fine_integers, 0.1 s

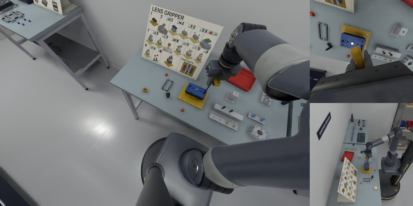R 405 116 168, 0 1 -100, 53 -85 -1, 17. Base. Head 30 64. Camera -6 185 611, 38 22 -90, 50 -87 0
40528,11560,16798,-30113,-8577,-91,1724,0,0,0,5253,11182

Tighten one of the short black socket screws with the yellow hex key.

40479,11574,16762,-27000,-15840,-38,0,8,-4,4,5230,11170
